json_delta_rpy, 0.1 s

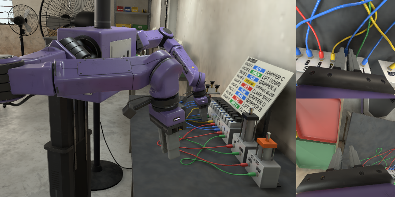R 427 -360 213, 14 14 -98, -70 72 0, 23. L 434 374 40, 26 11 -96, -39 92 0, 12. Base. Camera 554 -974 541, -29 91 -30, 95 32 5

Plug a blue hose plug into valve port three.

{"left": {"position": {"x": 1.4, "y": 0.7, "z": 1.0}, "grip": 0.00}}
